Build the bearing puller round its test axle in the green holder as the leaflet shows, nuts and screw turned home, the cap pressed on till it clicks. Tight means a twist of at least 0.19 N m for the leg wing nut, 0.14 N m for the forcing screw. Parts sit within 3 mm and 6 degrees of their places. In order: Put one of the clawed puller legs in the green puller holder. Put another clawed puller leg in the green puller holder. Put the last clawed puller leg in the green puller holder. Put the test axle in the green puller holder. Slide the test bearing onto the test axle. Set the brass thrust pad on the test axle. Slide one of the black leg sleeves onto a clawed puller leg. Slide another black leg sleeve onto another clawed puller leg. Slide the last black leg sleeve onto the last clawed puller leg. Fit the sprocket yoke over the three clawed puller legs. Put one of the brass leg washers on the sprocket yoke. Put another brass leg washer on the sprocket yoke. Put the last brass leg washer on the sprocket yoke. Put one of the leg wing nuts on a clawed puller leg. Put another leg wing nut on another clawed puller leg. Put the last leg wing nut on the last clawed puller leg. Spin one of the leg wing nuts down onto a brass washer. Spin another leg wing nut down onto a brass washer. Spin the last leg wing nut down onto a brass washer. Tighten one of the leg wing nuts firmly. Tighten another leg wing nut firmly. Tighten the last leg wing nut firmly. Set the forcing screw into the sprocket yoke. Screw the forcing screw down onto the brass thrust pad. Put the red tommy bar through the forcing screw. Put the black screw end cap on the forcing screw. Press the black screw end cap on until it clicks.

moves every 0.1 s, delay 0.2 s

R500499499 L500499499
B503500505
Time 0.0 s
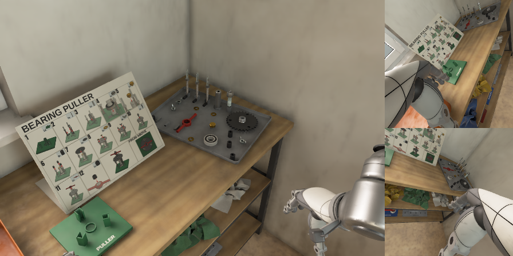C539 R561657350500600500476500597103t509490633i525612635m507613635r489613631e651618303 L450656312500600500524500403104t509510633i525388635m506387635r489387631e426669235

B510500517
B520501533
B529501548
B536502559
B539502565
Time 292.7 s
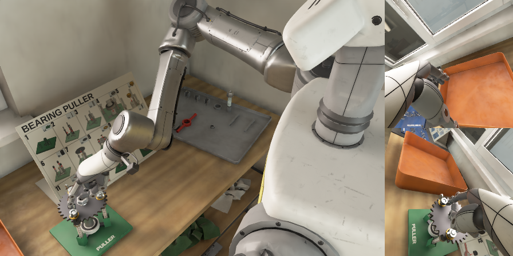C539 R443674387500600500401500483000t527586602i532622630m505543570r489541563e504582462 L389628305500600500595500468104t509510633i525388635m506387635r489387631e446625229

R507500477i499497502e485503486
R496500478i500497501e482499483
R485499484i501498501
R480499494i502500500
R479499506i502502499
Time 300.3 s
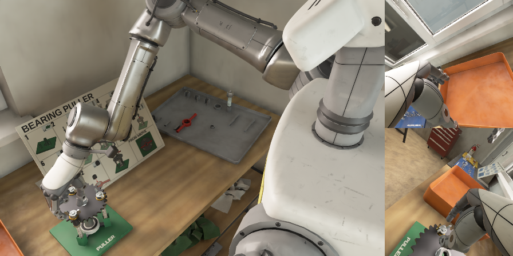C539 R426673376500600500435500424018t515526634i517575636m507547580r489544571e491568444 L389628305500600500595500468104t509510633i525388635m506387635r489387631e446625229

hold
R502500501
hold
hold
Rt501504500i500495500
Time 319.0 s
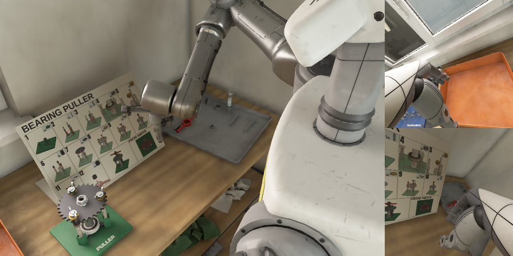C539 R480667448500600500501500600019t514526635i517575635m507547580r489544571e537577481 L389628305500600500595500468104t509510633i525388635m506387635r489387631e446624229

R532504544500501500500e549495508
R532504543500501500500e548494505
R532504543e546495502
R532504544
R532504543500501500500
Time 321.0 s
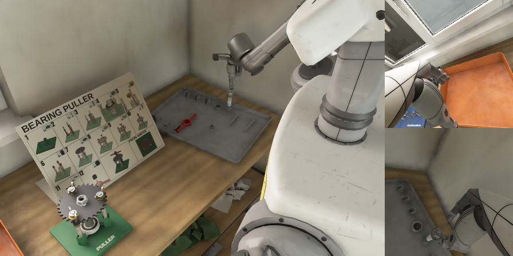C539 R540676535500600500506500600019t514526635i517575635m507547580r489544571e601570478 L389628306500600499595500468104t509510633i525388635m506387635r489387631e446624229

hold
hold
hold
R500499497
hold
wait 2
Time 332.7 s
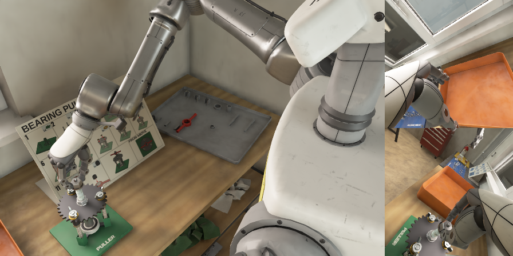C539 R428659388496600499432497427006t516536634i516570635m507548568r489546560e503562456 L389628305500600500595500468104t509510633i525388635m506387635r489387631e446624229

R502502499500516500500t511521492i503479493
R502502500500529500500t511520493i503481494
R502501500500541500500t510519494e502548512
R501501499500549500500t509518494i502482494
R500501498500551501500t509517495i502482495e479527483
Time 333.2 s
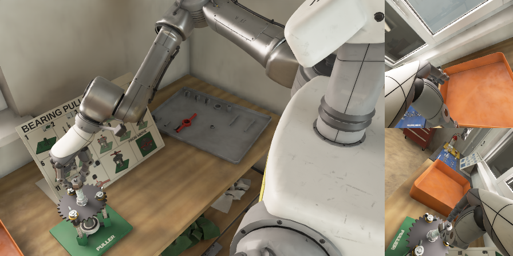C539 R428659388497600500413497451007t516536634i516570635m507548568r489546560e506579463 L389628305500600500595500468104t509510633i525388635m506387635r489387631e446624229

R500501498501551501500t509517495i502483495
R500501499501551500500t509517495e467511467
R501501500501551500500t509518494i502484495
R501501500501551500500t509518494e468510459 Le499501502
R501501500501551499500t509518494e469499456 Le499501502
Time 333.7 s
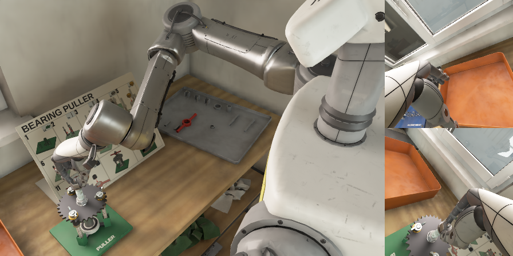C539 R428659387498600502410497543008t516535634i516569635m507548568r489546560e492589450 L389628305500600500595500468104t509510633i525388635m506387635r489387631e446624229

R501501500502550499500t509518494i502485495e470477449
R502501500502548499500t509518494e475463449
R502501500502543499500t509518495e481466452
R502500501501531499500t509517495e488478465
R502500502501515500500t508517495
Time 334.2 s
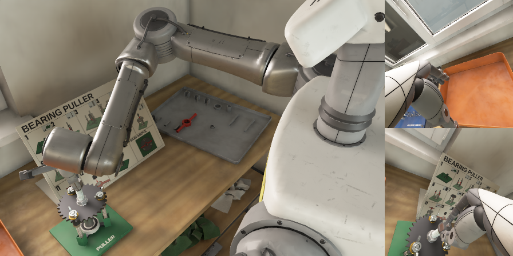C539 R428659387501600503481497598007t516535634i516570635m507548568r489546560e479577426 L389628305500600500595500468104t509510633i525388635m506387635r489387631e446625229

Rt508516495
R502500502500501500500t508517495
Rt508517495
R501499500t508517495
Rt508517495
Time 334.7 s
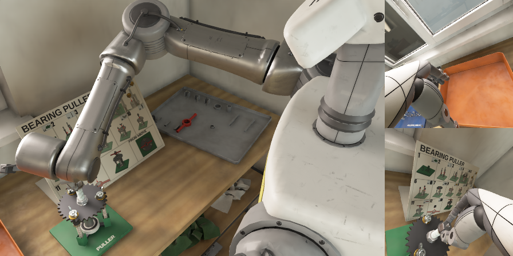C539 R428659387501600503502497600007t516535634i516570635m507548568r489546560e478575423 L389628305500600500595500468104t509510633i525388635m506387635r489387631e446625229

Rt508517495
R502499501t508517495
Rt508517495
Rt508517495
Rt508517495
Rt508517495
Rt508517495
R502500501500498500500t504509498i501491498
R502501501500495500500t500501500i500499500
R502501502500490500500t500499500i500501500
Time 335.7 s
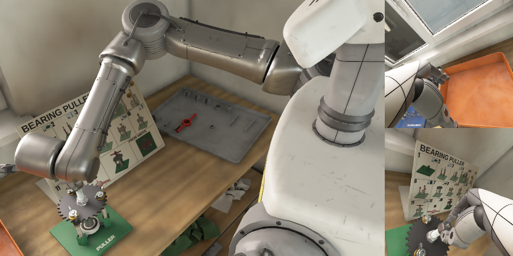C539 R428659387502600503501497600008t516535634i516570635m507548568r489546560e478574423 L389628305500600500595500468104t509510633i525388635m506387635r489387631e446625229

R502501502500483500500
R502500502500473500500t500500499i500501500
R502499502500461500500i500501500
R502499502500453500500t500499500i500503500e517490531
R502499502499450501500
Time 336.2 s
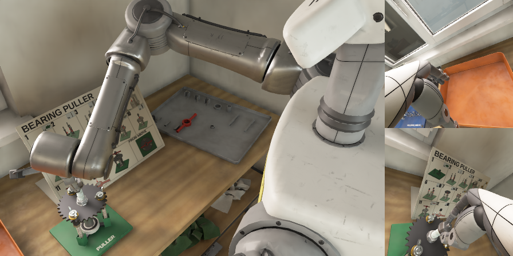C539 R428660387501600504467497594012t515531634i516572635m507548568r489546560e482572430 L389628305500600500595499468104t509510633i525388635m506387635r489387631e446625229

R502499501499449501500e525494539
R502499500499449500500i500499500
R501499500499449500500t500499500m500499502r500499502e529499538
R501499501498449501500t500498500m500499505r500498504
R502499501498449501500t500498500e526496527
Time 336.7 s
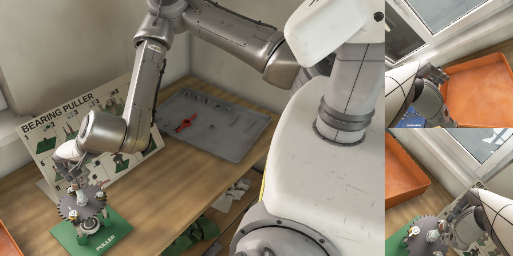C539 R428660387498600504404497528014t515530634i516573635m507548568r489546560e495568449 L389628305500600500595500468104t509510633i525388635m506387635r489387631e446625229

R502499501499449500500m500500502
R502499500499449500500m500500502r500500503
R501498500498450500500m499501503r500499504
R500498500498450500500i500501500m499501504r500499505e479461456
R499496500498450500500m500500502
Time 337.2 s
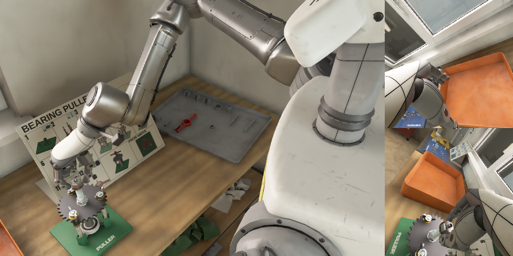C539 R428660387497600501422498437015t515528634i516573635m507547573r489544566e500558451 L389628305500600500595500468104t509510633i525388635m506387635r489387631e446625229

R501497501499452499500m500500502e474500464
R501498502500458499500m500500502e479520482
R503500504500469498500m500500502e484523491
R503500503500485498500m500500502e491515495
Rm500500502r500500501
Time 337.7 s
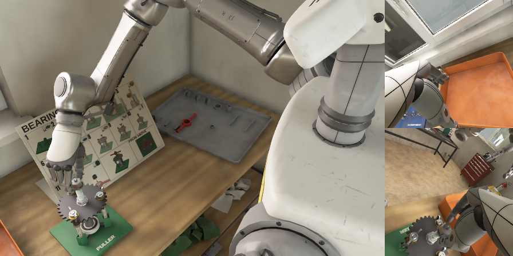C539 R428659386497600497497497400017t515528634i516574635m507547577r489543570e490557437 L389628305500600500595500468104t509510633i525388635m506387635r489387631e446625229

hold
R501499500500500500500m500500502r500500501
R501499500t501504500i500498500r500500501
Rt501506500i500494500
Ri501491500
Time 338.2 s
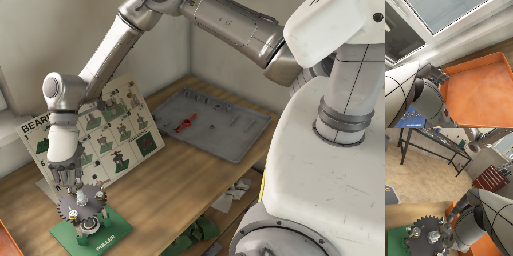C539 R428660387499600497505497400016t515528634i516574635m507547580r489543571e489558436 L389628305500600500595500468104t509510633i525388635m506387635r489387631e446625229

Rt500502499i500499500
Rt501507498i501497499m500500498r500500499
Rt501513496i501491497m500500496r500500497
Rt502517495i502487495
R502499500t501516495m500500497r500500497
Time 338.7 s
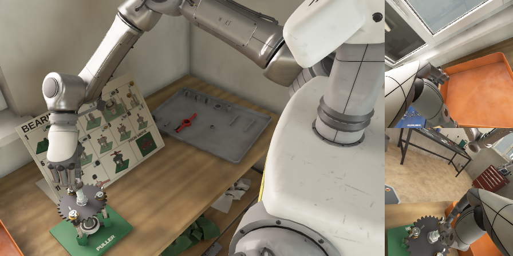C539 R428660387499600497504497400009t516532634i517568635m507547578r489543570e489558436 L389628305500600500595500468104t509510633i525388635m506387635r489387631e446625229

R502499500500505500500t502518495i502486496m500500497r500500497
R502499500500516500500t502517495m500500497r500500497e507500512
R501498500500529501500t501517495m500500497r500500497
R501498500500541501500t502518495m500500497r500501497
R501498499499548501500t502518495m500500497r500501497
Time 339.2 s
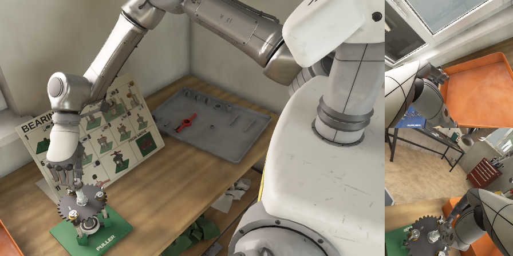C539 R428660387498600498480497402008t516533634i517567635m507547573r489543565e493556441 L389628305500600500595500468104t509510633i525388635m506387635r489387631e446624229

R501498499499550501500t502518495m500500497r500501497
R501498499500551500500t502518495m500500497
R501498499500551500500t502518495m500501497r500501498e502514509
R502498499501551501500t502518495
R502498499501551501500t502518494r500502499e483506483
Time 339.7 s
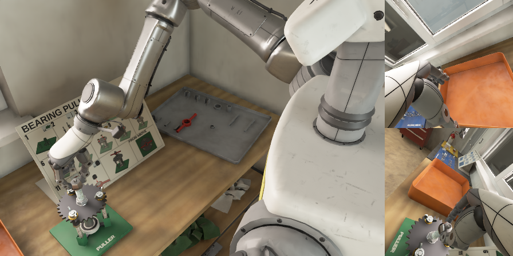C539 R428659387497600500409498458009t516533634i517567635m507548569r489545561e500558452 L389628305500600500595500468104t509510633i525388635m506387635r489387631e446625229

R501498499501551501500t502518494
R501498499501551501500t502518494e472498461
R501498499501551500500t502517494
R501498499502551500500t502517495e473500455
R501498500502551500500t502517495
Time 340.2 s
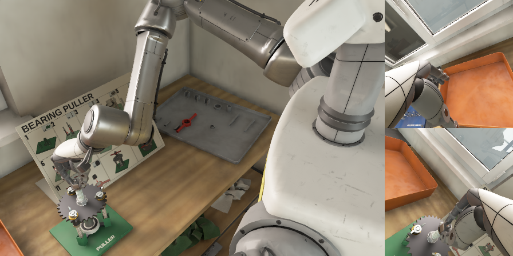C539 R428660387498600502414498551009t516533634i517568635m507548568r489547560e489560437 L389628305500600500595500468104t509510633i525388635m506387635r489387631e446625229

R501498500502551500500t502517495e478508458
R502498499501548499500t502517495
R502498499501543499500t502517495e486507466
R502498500501532500500t502516495i502486495
R502498499501516500500t501516495
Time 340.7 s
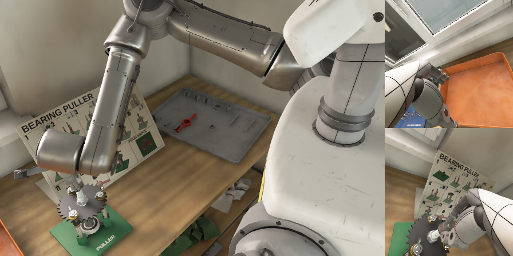C539 R428660387501600503487498599008t516534634i517568635m507548568r489547560e479563418 L389628305500600499595500468104t509510633i525388635m506387635r489387631e446625229

Rt501516495e497501492
Rt501516495
Rt501516495
R502498500500498500500t501509498i501492498
R501498500500495500500t500501500i500499500
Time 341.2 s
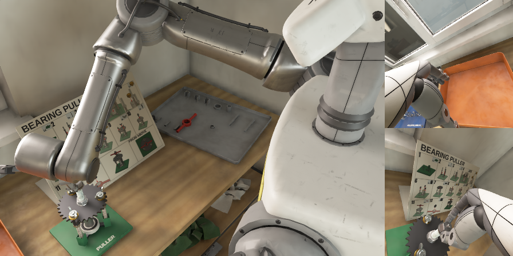C539 R428660387502600503501497600008t516534634i517569635m507548568r489547560e478563415 L389628305500600500595500468104t509510633i525388635m506387635r489387631e446624229

R501498501500489500500t500499500i500501500
R502498501500483500500t500499500
R502499501500472501500t500499500
R501499502500457501500t500499500i500500499e513490526
R501499502499447500500t500497500i501501500
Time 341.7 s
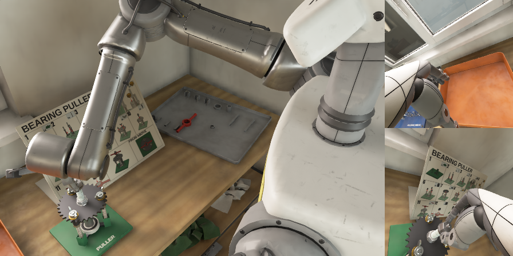C539 R428659387501600504472496596012t515532634i517572635m507548568r489547560e480561419 L389628305500600500595500468104t509510633i525388635m506387635r489387631e446624229

R502499502499443500500t500498499i501501500e523494545
R503499502499442500500i500501500
R503499501499442500500i500499500e529503549
R502500501498442501500t500499500i499500500m500499505r500498505
R502500501498442500500i499501500m500499506e527506538
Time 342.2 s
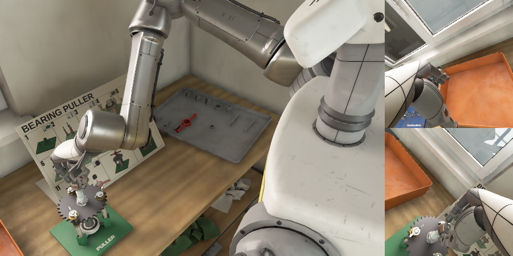C539 R428659387498600504403497523015t515529633i518572635m507548568r489547560e492557441 L389628305500600500595500468104t509510633i525388635m506387635r489387631e446625229

R502499502498442500500m500500506r500499506
R501499501498442500500m500500505r500499504
R500499501498442500500m499499505r500499504
R500498501498443500500r500499504e483497478
R501498501498447499500m500500502
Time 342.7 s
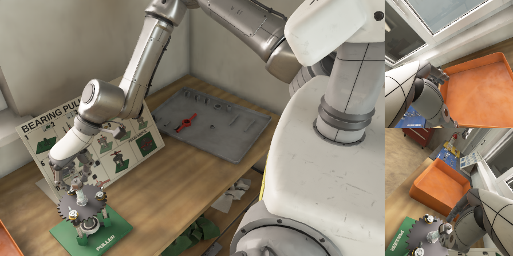C539 R428659386496600500435498424016t515528634i517573635m507547576r489544568e499555448 L389628305500600500595500468104t509510633i525388635m506387635r489387631e446625229

R501499502499455499500t500501500m500501502e478518481
R501499502500468499500e484522490
R502499502500485499500m500500501
Rm500500501
hold
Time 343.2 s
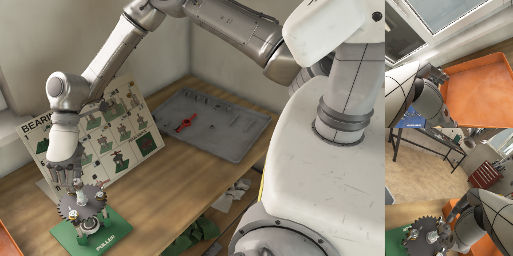C539 R428659387498600497500497400017t515527634i517574635m507547579r489544571e491560441 L389628305500600500595499468104t509510633i525388635m506387635r489387631e446625229

hold
hold
hold
R500499502
R500499502
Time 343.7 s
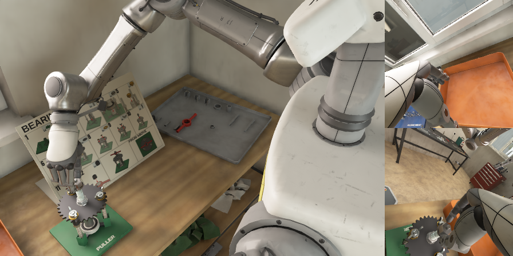C539 R428659386498600497500497400017t515527634i517574635m507547580r489544571e491561441 L389628305500600500595500468104t509510633i525388635m506387635r489387631e446625229

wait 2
Rt500501500i499499500
Rt501505500i500495500
Rt501508500i500492500
Rt500501500i500499500
Rt500505499i500496499m500500499r500500499
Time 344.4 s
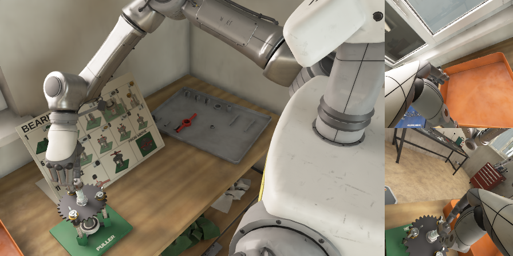C539 R427659387498600497500497400011t515531634i517570635m507547580r489544571e491561441 L389628305500600500595500468104t509510633i525388635m506387635r489387631e446625229

Rt501511497i502489497m500500496r500500497
Rt501516495i502485495
Rt501515495m500500497r500500497
R502499501500503500500t501516495i502485495m500500497r500500497
R502499501500514500500t501516496m500500497r500500497e507504512
R502499500500526500500t501516496m500500497r500500497
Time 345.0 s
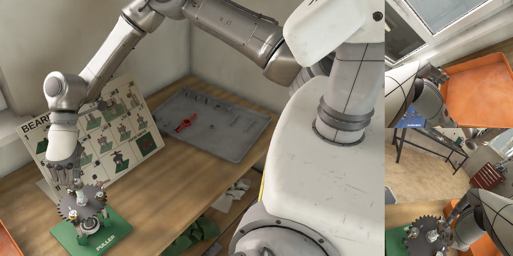C539 R427659387498600497499497400008t516533633i517568635m507547576r489544567e491561441 L389628305500600500595500468104t509510633i525388635m506387635r489387631e446625229

R502499501500538500500t501516496m500500497r500501497
R502500500500546500500t501516495m500500497r500501497
R502500499499550501500t501516495m500500497
R502500499500551501500t501516495m500500497r500501498
R503500500500550501500t501517495m500501497
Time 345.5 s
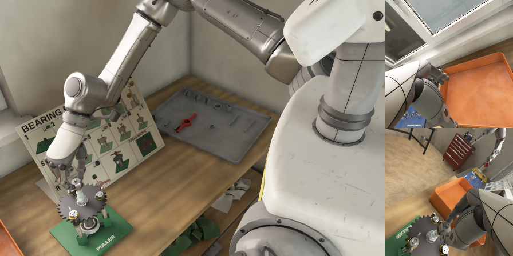C539 R427659387497600499440497420008t516532634i517567635m507547571r489545562e499556449 L389628305500600500595500468104t509510633i525388635m506387635r489387631e446625229

R502500499500550501500t501517495r500501499
R502500499501550500500t501517495r500501499
R502500499501550500500t501517495e476493463
R502500498501550500500t501517495
R501500499502550500500t501517495e474496453
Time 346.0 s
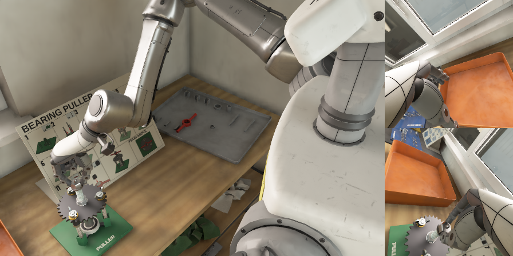C539 R428659387497600501400497503009t516532634i517567635m507548568r489546560e494553441 L389628305500600499595500468104t509510633i525388635m506387635r489387631e446625229

R501500499502550500500t501517495e475498450
R501500499502551500500t501517495
R501500499501550500500t501517495e480509457
R502500500501548499500t501517495
R502500500501543499500t501517495
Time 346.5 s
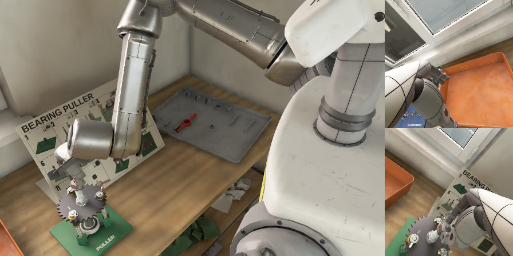C539 R428659387499600503445497584009t516532634i517567635m507548568r489546560e483553418 L389628305500600500595500468104t509510633i525388635m506387635r489387631e446625229

R501500499501535499500t501517495e489510471
R501500499501519500500t501517495
Rt501517495
Rt501517495
Rt501516495
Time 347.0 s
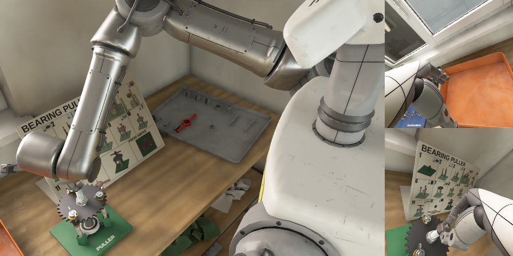C539 R428659387502600503501497600009t516533634i517567635m507548568r489546560e479556408 L389628305500600500595500468104t509510633i525388635m506387635r489387631e446625230

R500500500500499500500t501511497i502491497
R500500500500496500500t500503499i500498499
R501500501500491500500t500499500i500501500
R501500501500484500500
R501500501500476500500t500499500
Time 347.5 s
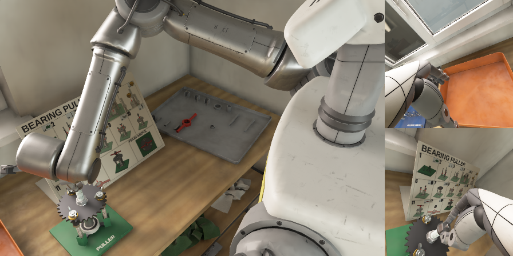C539 R428660387502600504496496600010t516532634i516569635m507548568r489546560e479555409 L389628305500600500595500468104t509510633i525388635m506387635r489387631e446625229

R501499502500464500500t500499500i500501500e509489518
R501499502499454500500t500498500i500502500
R502499501499451500500t500499500e515492536
R503500502499450501500i500501500
R502500501499450501500i500499500e520503546
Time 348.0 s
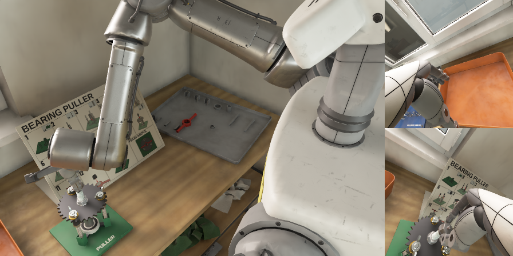C539 R427660387500600504437497578015t515528634i516571635m507548568r489546560e485550420 L389628305500600500595500468104t509510633i525388635m506387635r489387631e446625229

R502500501499450500500i500499500
R502499501498450500500i500501500m500499504r500499504e523510545
R502500502498449500500i500501500
R501499502498450500500r500499503
R501499502498450500500
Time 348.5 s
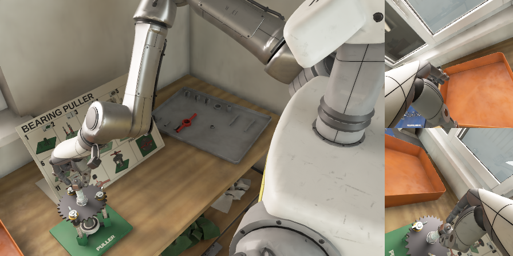C539 R427660387497600503400497494016t515528634i516572635m507548570r489546562e496552443 L389628305500600500595500468104t509510633i525388635m506387635r489387631e446625229

R501499502498450500500m500500502r500499501
R501500502499450500500
R501499501499450500500m500500502r500499503e488517495
R501499501499451499500m500500502
R501499502499457499500m500500502
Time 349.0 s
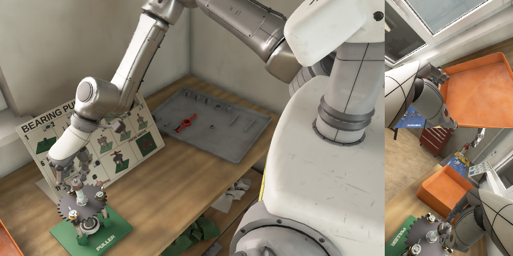C539 R427660387496600500447497415015t515528634i516572635m507547573r489544565e497558448 L389628305500600500595500468104t509510633i525388635m506387635r489387631e446625229

R501499501499466499500i500501500m500500502r500500502
R501499500499482499500t500499500m500500502r500500503
Rm499500502r500500503
Rm499500502
Rm500500502r500500502
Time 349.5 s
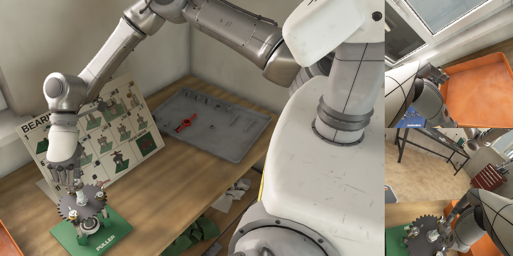C539 R427660387498600496503497400016t515528634i517573635m507547576r489544569e491564443 L389628305500600500595500468104t509510633i525388635m506387635r489387631e446625229

Rt501503500i500499500m500500504
Rt501506500i500495500
Rt501509500i500492500
Rt501504500
Rt500498500
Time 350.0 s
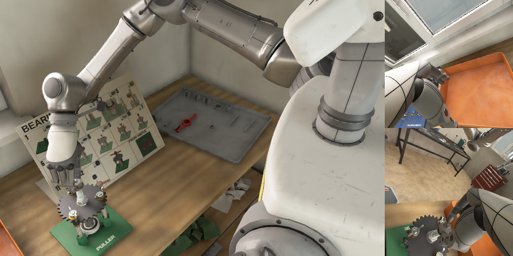C539 R427660387498600496503496400012t515531634i517571635m507547580r489544571e491564443 L389628305500600500595500468104t509510633i525388635m506387635r489387631e446625229

Rt500505498i500496498m500500499r500500499
Rt501513497i501490497m500500497r500500497
Rt502520494i503485495m500500496
R502499501500503500500t502519494r500500497
R502499500500513500500t501518495i502485495m500500497r500500497
R502499500500526500500t501517495i502484495m500500497r500500497
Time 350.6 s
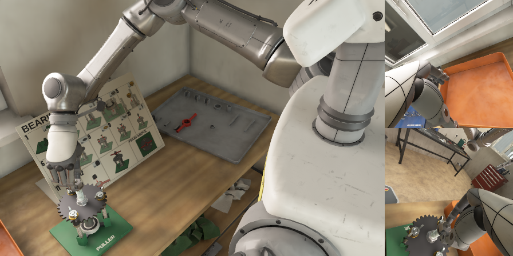C539 R427660387498600496501497400008t516533634i517568635m507547577r489544568e491564443 L389628305500600500595499468104t509510633i525388635m506387635r489387631e446625229

R503499500500539500500t501517495m500500497r500500497
R503498500500547500500t501517495m500500497r500501497
R503499500500550501500t501518495i502485495m500500497r500501497
R503499499500551501500t502518495m500500497r500501497
R503498499500551501500t502518495m500500497r500501497
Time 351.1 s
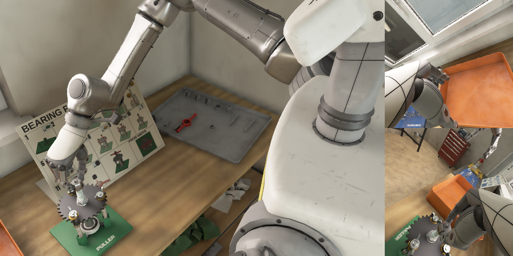C539 R427660387497600499434497425008t516532634i517567635m507547572r489545563e499557450 L389628305500600500595500468104t509510633i525388635m506387635r489387631e446625229

R502499499500551501500t501518494m500500497
R502499499501551500500t501518494m500501498r500501499e482491471
R502498499501550500500t501518494e477488460
R502499498501550500500t501518495m500501499
R501499498502551500500t501518495e474494450
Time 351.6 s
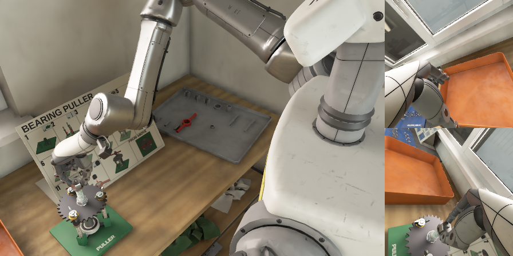C539 R428660387498600501401497512008t516533634i517567635m507548568r489546560e494552439 L389628305500600499595499468104t509510633i525388635m506387635r489387631e446625229

R501498499502551500500t501518495e475497447
R502499499502551500500t501518494
R501499499502551500500t501518494e481507456
R501499499501549500500t501518494
R501499499501544500500t501518494
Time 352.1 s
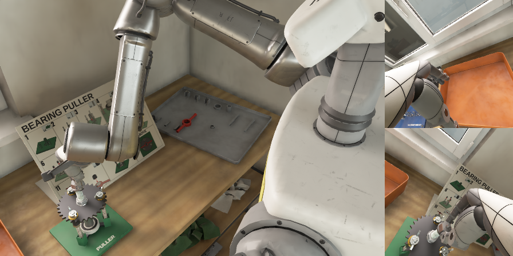C539 R428660387500600503453498588009t516532634i517567635m507548568r489546560e483551416 L389628305500600500595500468104t509510633i525388635m506387635r489387631e446625229

R502499500501534499500t501518495
R502498500501519499500t501518495
Rt501518495
Rt501518495
Rt501518495
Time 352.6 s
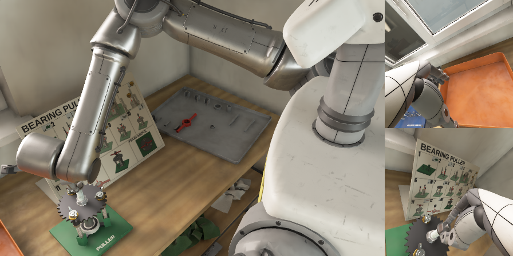C539 R428660387502600503501497600009t516533634i517567635m507548568r489546560e479556408 L389628305500600500595500468104t509510633i525388635m506387635r489387631e446625229

Rt501518495
Rt501518494
R500498501t501518494
R500497501t501518495
Rt501518495
Rt501518495
Rt501518494
Rt501516495i502486496
R502498501500497501500t500507498i501494498
R502498501500493500500t500499500i500500499e501497499
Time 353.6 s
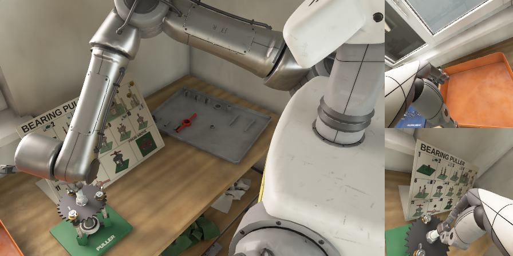C539 R428660387502600503501497600009t516533634i517567635m507548568r489546560e479556408 L389628305500600500595500468104t509510633i525388635m506387635r489387631e446625229

R502498501500488500500i500501500
R501498500500481500500
R502499501500470500500t500500499i500501500
R502500501500458500500t500499500i500501500
R502500501499451500500t499497500i500504500e514491533
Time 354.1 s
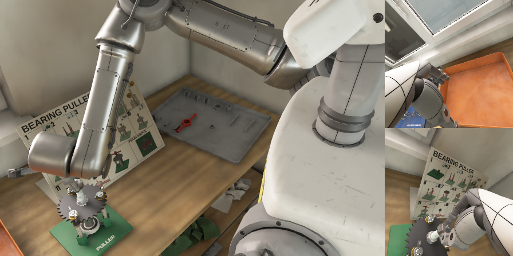C539 R428659387501600504470496595013t515530635i516570635m507548568r489546560e481553412 L389628305500600500595500468104t509510633i525388635m506387635r489387631e446625229

R503499501499450500500t499497500
R503499501499450501500i500502500e519500545
R502500501498449500500t500499500m500499505r500498504
R502500501498449500500t500501500m500498508r500499506e523510547
R502500501498449500500m500499509r500499506
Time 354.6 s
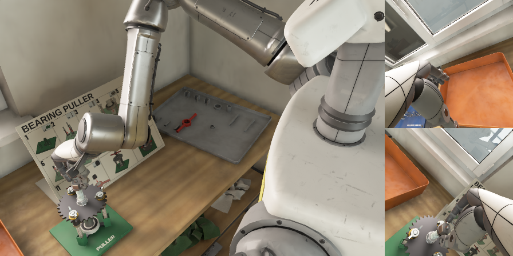C539 R428659387498600504405497531018t514526634i516573635m507548569r489546561e490550433 L389628305500600500595500468104t509510633i525388635m506387635r489387631e446625229

R503500501499449500500r500499506
R502499501498449500500t500501500m500501504r500499505
R501500501498449500500
R501500502498449500500m500500502
R501499501498450499500e491516498
